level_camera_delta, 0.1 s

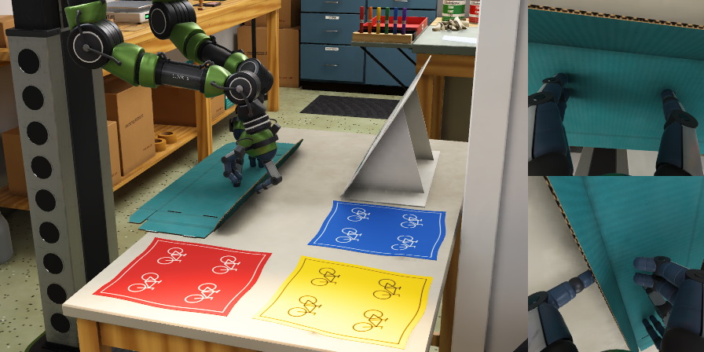R -48 594 1594, -25 96 14, -84 -29 45, 43, tips 0 -31 129, 12 29 130, -12 29 130. L -50 605 1739, 1 100 1, -32 1 -95, 126, tips 0 75 146, 12 -73 147, -12 -74 147. Base. Camera 621, 0 34 94, 100 1 0

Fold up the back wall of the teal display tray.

R501501499500500500501t500500500i500500500m500500500 L499503503503500500489t500491503i500508502m500506503 B500500500
